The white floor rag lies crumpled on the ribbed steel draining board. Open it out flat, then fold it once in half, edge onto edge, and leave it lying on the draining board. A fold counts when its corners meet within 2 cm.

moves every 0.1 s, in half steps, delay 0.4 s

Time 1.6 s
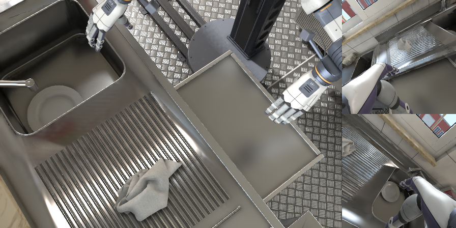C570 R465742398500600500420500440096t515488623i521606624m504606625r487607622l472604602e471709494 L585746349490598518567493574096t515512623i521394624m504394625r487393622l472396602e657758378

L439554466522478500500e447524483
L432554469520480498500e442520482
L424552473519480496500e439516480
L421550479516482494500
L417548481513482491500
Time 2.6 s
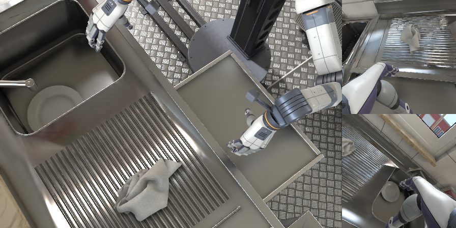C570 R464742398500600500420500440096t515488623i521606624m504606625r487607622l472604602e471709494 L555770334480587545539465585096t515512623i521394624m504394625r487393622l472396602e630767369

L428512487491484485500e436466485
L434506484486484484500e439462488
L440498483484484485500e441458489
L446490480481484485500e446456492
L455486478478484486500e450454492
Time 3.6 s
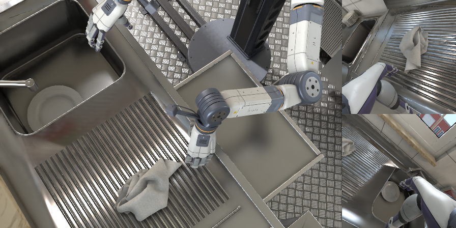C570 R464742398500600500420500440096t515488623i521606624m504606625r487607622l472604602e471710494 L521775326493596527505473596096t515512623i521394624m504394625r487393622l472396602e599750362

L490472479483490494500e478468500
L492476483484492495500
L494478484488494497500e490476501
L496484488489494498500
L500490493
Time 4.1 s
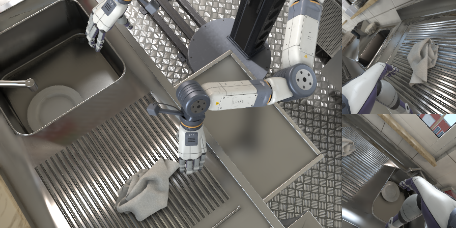C570 R465742398500600500420500440096t515488623i521606624m504606625r487607622l472604602e471709494 L516769319498600509492491599096t515512623i521394624m504394625r487393622l472396602e592740362

hold
hold
hold
L497506501t500490501i500510501m500511500r500511500l500508504
L497516501t500489501i500512501m500512500r500512500l500509505
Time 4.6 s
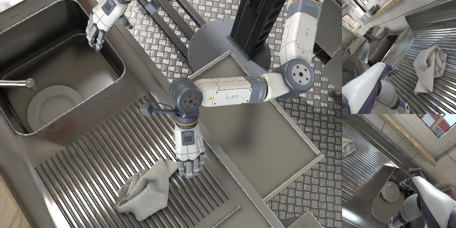C570 R464742398500600500420500440096t515488623i521606624m504606625r487607622l472604602e471710494 L515765315500600500488500599096t515512623i521394624m504394625r487393622l472396602e590737362

L496534500t500487501i500513500m500512500r500512500
L496548500500498500500t500488500i500511500m500512500r500512500l501507503
L495556497t500495500i500501500m500503500r500507500l501507502
L495558497500498500500t500489500i500506500m500503500r500506500l500508502e499518502
L494558498500498500500t500496500m500505500r500504500l500506501
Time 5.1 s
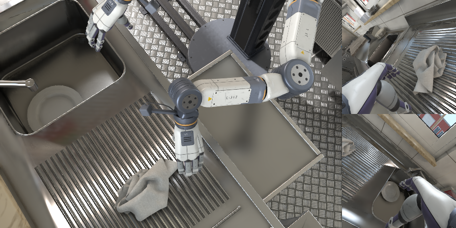C570 R464742398500600500420500440096t515488623i521606624m504606625r487607622l472604602e471710494 L515768315500600500488500599079t515500624i521407625m504406625r488405622l472404607e590738362

L493558500500498500500t500497500m500505500
L491558499500498500500t500499500m500501500
L493552496t501483498i500509499m500503499
L495540497499498502500t500501500i500501500m500501500
L497526498t500504500i500498500m500502500
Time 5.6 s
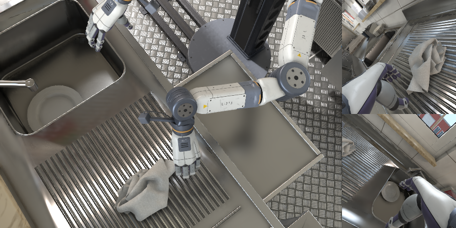C570 R464742398500600500420500440096t515488623i521606624m504606625r487607622l472604602e471709494 L513782315500600500486500599059t515490625i521416625m504415625r488416622l473414609e589744363

L498514499
L500504500
hold
hold
L500502500
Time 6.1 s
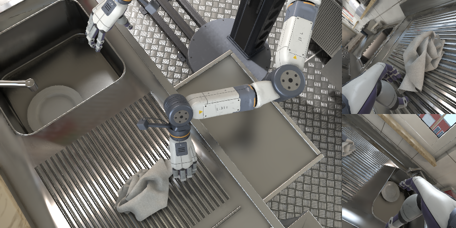C570 R464742398500600500420500440096t515488623i521606624m504606625r487607622l472604602e471709494 L512791314500600500485500599056t515488624i521418625m504417625r488416622l473415609e588748364

L500504500
L500508500
L500508500
L500508500
L500506500
L500506500
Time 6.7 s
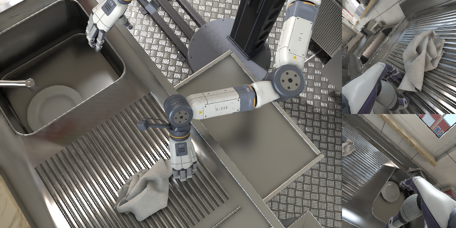C570 R464742398500600500420500440096t515488623i521606624m504606625r487607622l472604602e471709494 L512791314500600500485500599057t515489624i521417625m504417625r488416622l473415609e588748364

L500506500
L500508500
L498508499
L498508499
L498506499
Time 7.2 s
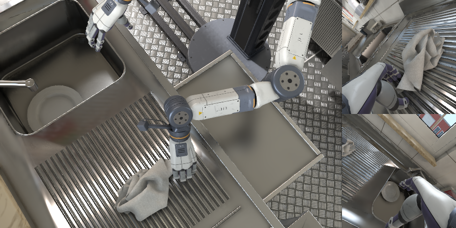C570 R464742398500600500420500440096t515488623i521606624m504606625r487607622l472604602e471709494 L512793314500600500485500599057t515489624i521417625m504417625r488416622l473415609e588749364

L498508499
L500500500
L500500500
Lm500499500
hold
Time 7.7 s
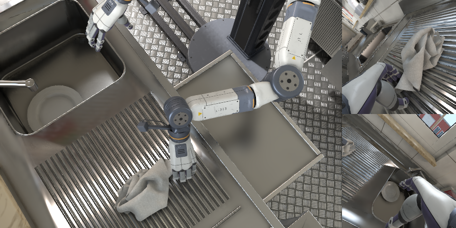C570 R465742398500600500420500440096t515488623i521606624m504606625r487607622l472604602e471709494 L512794314499600500484500599057t515489624i521417625m504418625r488416622l473415609e588750364

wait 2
Lt500495500i500505500m500505500r500505500l500504500
hold
L500502500t500495500i500505500m500505500r500505500l500504500
Lt500496500i500505500m500505500r500505500l500504500
Lt500496500i500505500m500505500r500505500l500504500
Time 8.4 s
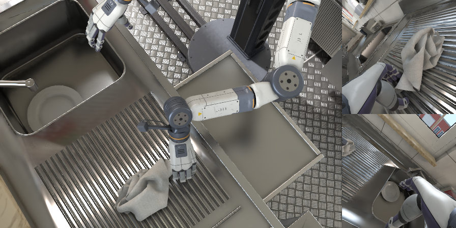C570 R464742398500600500420500440096t515488623i521606624m504606625r487607622l472604602e471709494 L512794314500600500485500599056t515488624i521418625m504418625r488417622l473416609e588750364

Lt500496500i500505500m500504500r500505500l500504500
L499504497t500496500i500504500m500504500r500505500l500504500
Lt500495500i500504500m500504500r500505500l500504500
Lt500495500i500504500m500504500r500505500l500504500
Lt500495500i500504500m500504500r500505500l500504500
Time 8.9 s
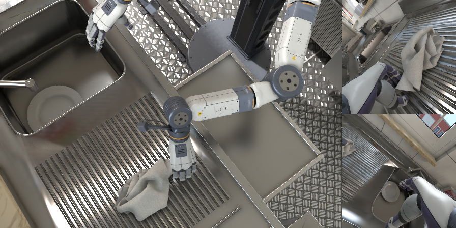C570 R464742398500600500420500440096t515488623i521606624m504606625r487607622l472604602e471709494 L512794314499600500485500599042t515483624i521427625m504426625r488426622l473423609e588750364

Lt500494499i500504500m500504500r500505500l500504500
L501504498t500494499i500504500m500504500r500505500l500505500
Lt500494500i500504500m500504500r500505500l500505500
Li500504500m500504500r500505500l500506500
Lt500496500i500505500m500504500r500505500l500506500
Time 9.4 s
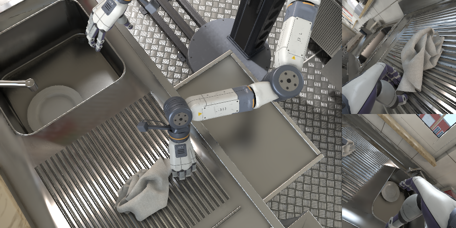C570 R464742398500600500420500440096t515488623i521606624m504606625r487607622l472604602e471709494 L512794314499600500485500599032t515479625i521433625m504432625r488434622l472429609e588750364

Lt500495500i500505500m500504500r500505500l500506500
L500502500t500495500i500505500m500504500r500505500l500506500
Lt500494500i500505500m500504500r500506500l500506500
L501504498t500494500i500505500m500505500r500506500l500506500
Lt500494500i500505500m500505500r500506500l501506500
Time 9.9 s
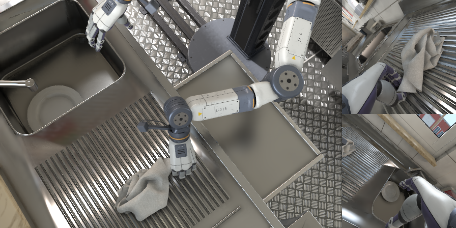C570 R464742398500600500420500440096t515488623i521606624m504606625r487607622l472604602e471709494 L512794314499600500485500599019t515473624i521439625m504439625r488442622l472439610e588750364

Lt500494500i500506500m500505500r500506500l501506500
Lt500493499i500506499m500505500l500505499
Lt500493499i500507498m500505500
Lt500493500m500505500l500501500
Lm500504500
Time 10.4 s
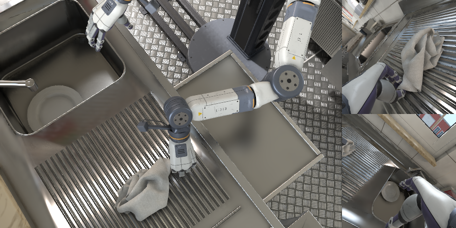C570 R464742398500600500420500440096t515488623i521606624m504606625r487607622l472604602e471709494 L512794314499600500485500599005t515466625i521447626m504446625r487451622l472448610e588750364

Lt500492499
Lt501481493i499509497m500505497
Lt504467484i498517492m501509494
L501502498499500497500t506457475i497524488m501513493
L500498500i497524488
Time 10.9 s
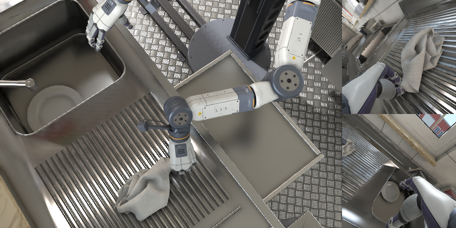C570 R464742398500600500420500440096t515488623i521606624m504606625r487607622l472604602e471709494 L512794314499600500485500599000t515462626i522449626m504451626r488453622l472451609e588749364

L498486499
L497476498
L497462498500502500500
L498458499
L500456500m499513492
L498454499500502500500
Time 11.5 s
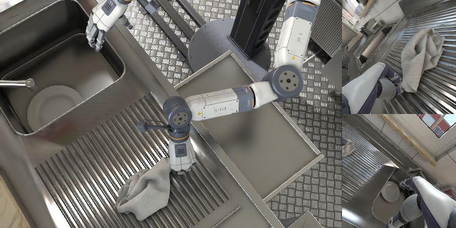C570 R464742398500600500420500440096t515488623i521606624m504606625r487607622l472604602e471710494 L512793314500600500485500599000t516459625i522449626m506451626r488453622l472451609e587749364

L497456501
L497454498
L496458500500502500500
L498462499
L500472500
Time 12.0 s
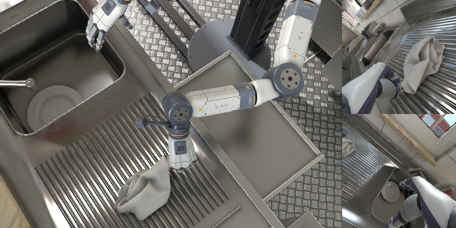C570 R464742398500600500420500440096t515488623i521606624m504606625r487607622l472604602e471709494 L511782314501600500486500599000t516458625i522449626m505452626r488453622l472451609e587744364

L502482501
L502490501
hold
hold
hold
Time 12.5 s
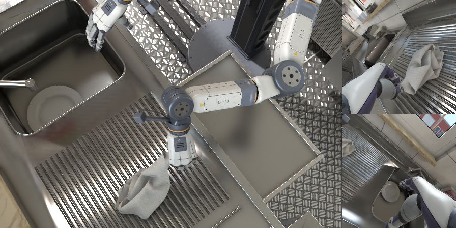C570 R464742398500600500420500440096t515488623i521606624m504606625r487607622l472604602e471709494 L511773313501600500487500599000t516458625i522449626m505452626r488453622l472451609e586741364

hold
L500496500498502499500
L499492502
L499482502497504501500
L498474503497506501500e507484497
L498464503497508501500
L498454503496510500500
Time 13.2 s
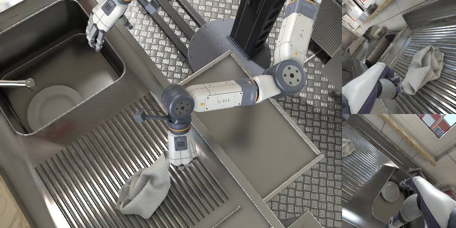C570 R464742398500600500420500440096t515488623i521606624m504606625r487607622l472604602e471709494 L511772314501600499488501599000t516458625i522449626m505452626r488453622l472451609e586740364

L498442503494512501500
L498436503493512500500
L498430503493514500500
L498428503493514500500
L497426505492516502500
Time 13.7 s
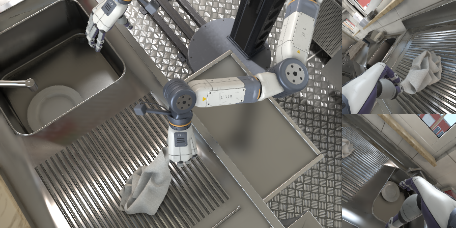C570 R464742398500600500420500440096t515488623i521606624m504606625r487607622l472604602e471710494 L511764314501600496494504600000t515458625i522449626m505452626r488453622l472451609e587736363

L494426506492516502500t505461477e503466499
L493426507493516500500
L493428507493514500500
L496430510490514501500
L501428510488512504500
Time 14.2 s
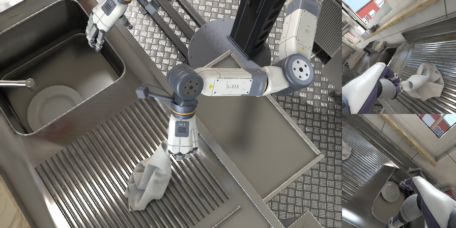C570 R464742398500600500420500440096t515488623i521606624m504606625r487607622l472604602e471709494 L510746315499599490506510599000t516458624i522449626m505452626r488453622l472451609e588729363

L504430512485512505500
L505428518485512505500e516472501
L506428520486514503500
L505428522488512504500
L507430523488512504500
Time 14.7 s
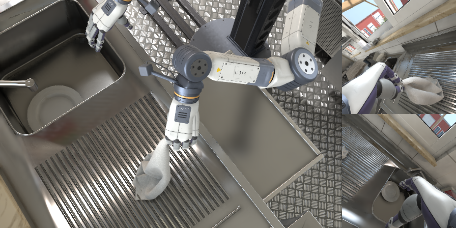C570 R464742398500600500420500440096t515488623i521606624m504606625r487607622l472604602e471709495 L509728317496598482517519597000t516458624i522449626m505452626r488453622l472451609e589722363

L508432524486512503500
L513434525486512503500
L513438527488512504500
L514446526488512504500
L513452525491510504500
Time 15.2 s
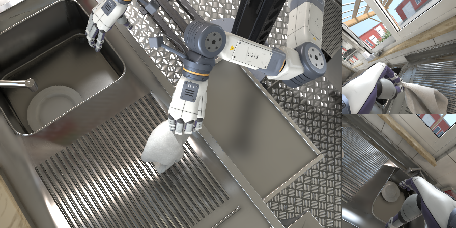C570 R464742398500600500420500440096t515488623i521606624m504606625r487607622l472604602e471709494 L510711322491595471527530592000t515458624i522449626m505452625r488453622l472451609e592716363

L510460521492508502500e513482501
L506468516494506501500
L505478510
L503486507499502502500
L501492503
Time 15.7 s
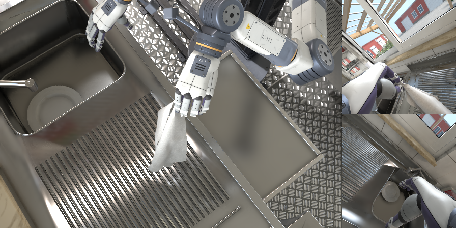C570 R464742398500600500420500440096t515488623i521606624m504606625r487607622l472604602e471709494 L513697327485592463534540585000t515457624i522449626m505452625r488453622l472451609e595712364

hold
hold
hold
hold
hold
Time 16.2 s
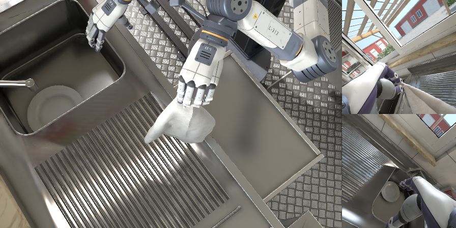C570 R464742398500600500420500440096t515488623i521606624m504606625r487607622l472604602e471709494 L514692329483591461536542583000t515457624i522449626m505452625r488453622l472451609e596711364

hold
hold
hold
hold
hold
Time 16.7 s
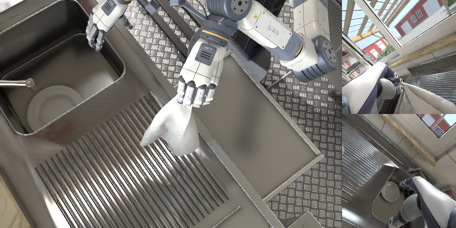C570 R464742398500600500420500440096t515488623i521606624m504606625r487607622l472604602e471709494 L514692329483591461536542583000t515457624i522449626m505452625r488453622l472451609e596711364

hold
hold
hold
hold
hold
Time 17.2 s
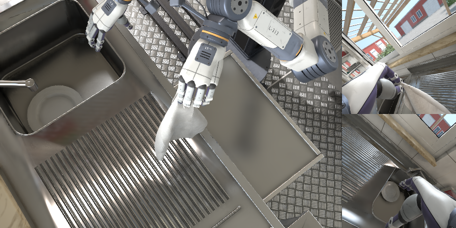C570 R464742398500600500420500440096t515488623i521606624m504606625r487607622l472604602e471709494 L514692329483591461536542583000t515457624i522449626m505452625r488453622l472451609e596711364

hold
hold
hold
hold
hold
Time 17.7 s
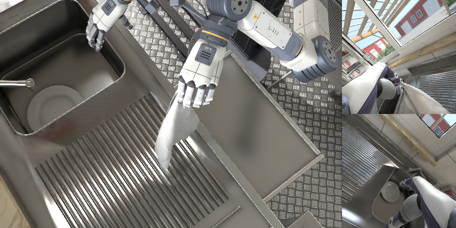C570 R464742398500600500420500440096t515488623i521606624m504606625r487607622l472604602e471709494 L514692329483591461536542583000t515457624i522449626m505452625r488453622l472451609e596711364

hold
hold
hold
hold
hold
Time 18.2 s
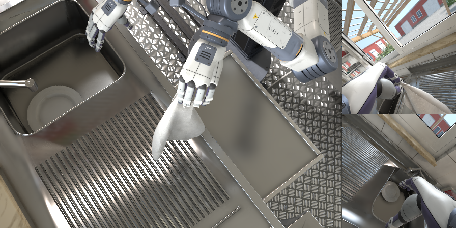C570 R464742398500600500420500440096t515488623i521606624m504606625r487607622l472604602e471709494 L514692329483591461536542583000t515457624i522449626m505452625r488453622l472451609e596711364

hold
hold
hold
hold
hold
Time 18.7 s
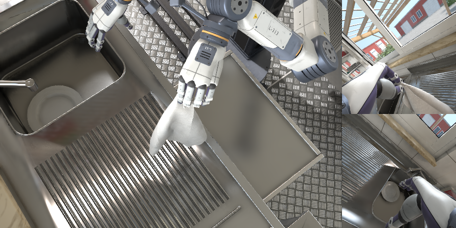C570 R464742398500600500420500440096t515488623i521606624m504606625r487607622l472604602e471709494 L514692329483591461536542583000t515457624i522449626m505452625r488453622l472451609e596711364

hold
hold
hold
hold
hold
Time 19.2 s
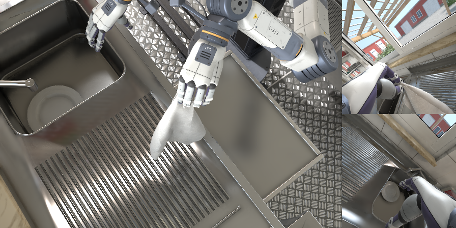C570 R464742398500600500420500440096t515488623i521606624m504606625r487607622l472604602e471709494 L514692329483591461536542583000t515457624i522449626m505452625r488453622l472451609e596711364

hold
hold
hold
hold
hold
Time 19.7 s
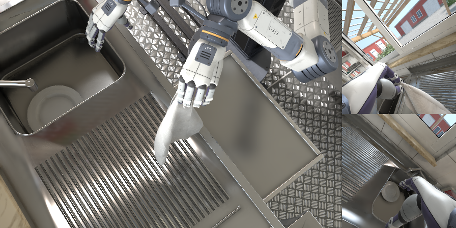C570 R464742398500600500420500440096t515488623i521606624m504606625r487607622l472604602e471709494 L514692329483591461536542583000t515457624i522449626m505452625r488453622l472451609e596711364

hold
hold
hold
hold
hold
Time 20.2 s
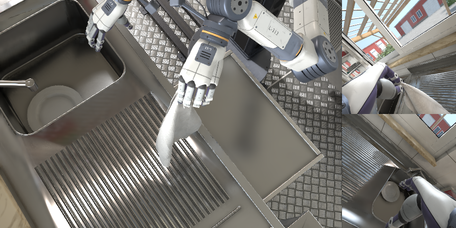C570 R464742398500600500420500440096t515488623i521606624m504606625r487607622l472604602e471709494 L514692329483591461536542583000t515457624i522449626m505452625r488453622l472451609e596711364

hold
hold
hold
hold
hold
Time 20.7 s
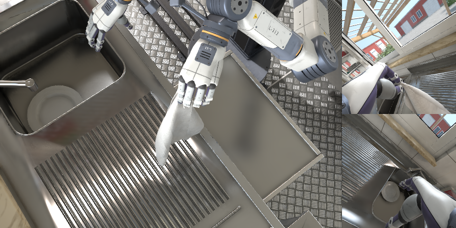C570 R464742398500600500420500440096t515488623i521606624m504606625r487607622l472604602e471709494 L514692329483591461536542583000t515457624i522449626m505452625r488453622l472451609e596711364

hold
hold
hold
hold
hold
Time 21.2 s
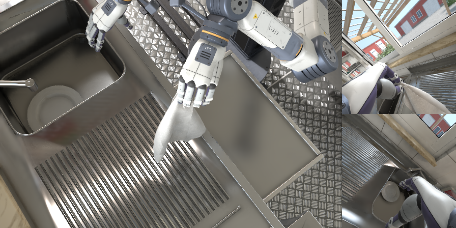C570 R464742398500600500420500440096t515488623i521606624m504606625r487607622l472604602e471709494 L514692329483591461536542583000t515457624i522449626m505452625r488453622l472451609e596711364

hold
hold
hold
hold
hold
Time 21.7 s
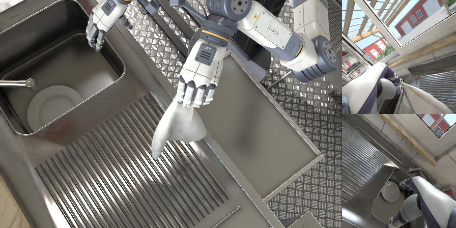C570 R464742398500600500420500440096t515488623i521606624m504606625r487607622l472604602e471709494 L514692329483591461536542583000t515457624i522449626m505452625r488453622l472451609e596711364

hold
hold
hold
hold
hold
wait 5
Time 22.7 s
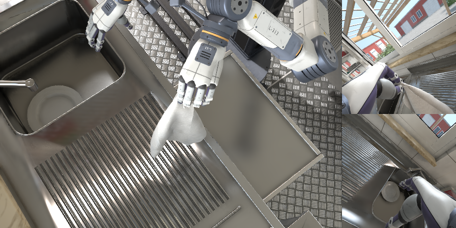C570 R464742398500600500420500440096t515488623i521606624m504606625r487607622l472604602e471709494 L514692329483591461536542583000t515457624i522449626m505452625r488453622l472451609e596711364

hold
hold
hold
hold
hold
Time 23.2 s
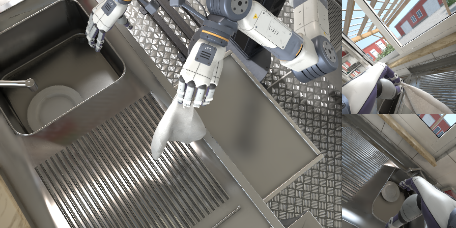C570 R464742398500600500420500440096t515488623i521606624m504606625r487607622l472604602e471709494 L514692329483591461536542583000t515457624i522449626m505452625r488453622l472451609e596711364

hold
hold
hold
hold
hold
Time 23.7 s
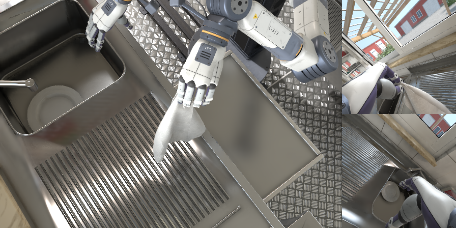C570 R464742398500600500420500440096t515488623i521606624m504606625r487607622l472604602e471709494 L514692329483591461536542583000t515457624i522449626m505452625r488453622l472451609e596711364

hold
hold
hold
hold
hold
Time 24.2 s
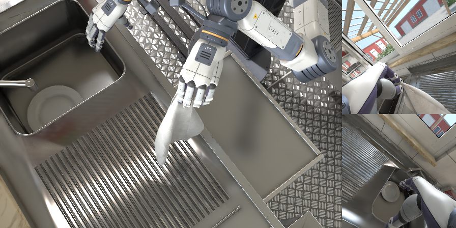C570 R464742398500600500420500440096t515488623i521606624m504606625r487607622l472604602e471709494 L514692329483591461536542583000t515457624i522449626m505452625r488453622l472451609e596711364

hold
hold
hold
hold
hold
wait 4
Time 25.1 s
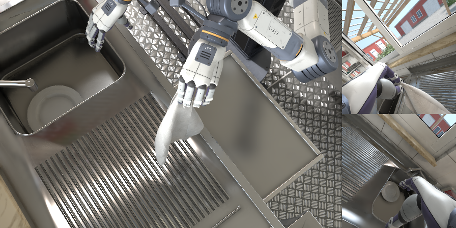C570 R464742398500600500420500440096t515488623i521606624m504606625r487607622l472604602e471709494 L514692329483591461536542583000t515457624i522449626m505452625r488453622l472451609e596711364

hold
hold
hold
hold
hold
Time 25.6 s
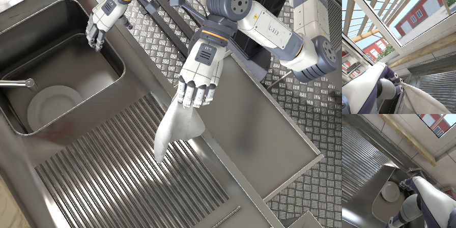C570 R464742398500600500420500440096t515488623i521606624m504606625r487607622l472604602e471709494 L514692329483591461536542583000t515457624i522449626m505452625r488453622l472451609e596711364

hold
hold
hold
hold
hold
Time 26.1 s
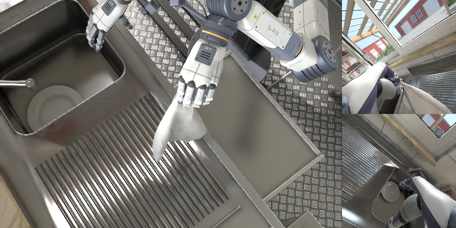C570 R464742398500600500420500440096t515488623i521606624m504606625r487607622l472604602e471709494 L514692329483591461536542583000t515457624i522449626m505452625r488453622l472451609e596711364

hold
hold
hold
hold
hold
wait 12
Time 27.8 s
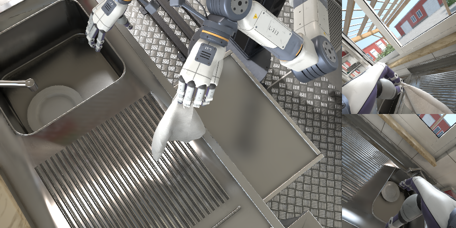C570 R464742398500600500420500440096t515488623i521606624m504606625r487607622l472604602e471709494 L514692329483591461536542583000t515457624i522449626m505452625r488453622l472451609e596711364

hold
hold
hold
hold
hold
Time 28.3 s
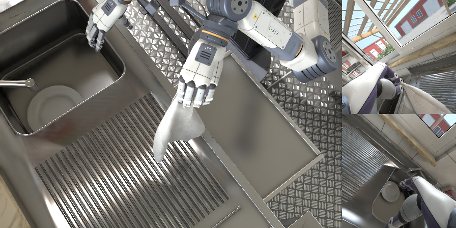C570 R464742398500600500420500440096t515488623i521606624m504606625r487607622l472604602e471709494 L514692329483591461536542583000t515457624i522449626m505452625r488453622l472451609e596711364

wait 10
Rt500504501i500496501m500495500r500495500l500497502
Rt500511501i500488501m500488500r500488500l500491505 L500502500498502499500
R501500498498500499500t500511501i500486501m500488500r500488500
R501500498497500498500t500512500i500489500m500488500r500488500l501491504 L498502499500504500500
R501500498495500497500t500512500i500489500m500488500r500488500l501490503 L498500499500506500500
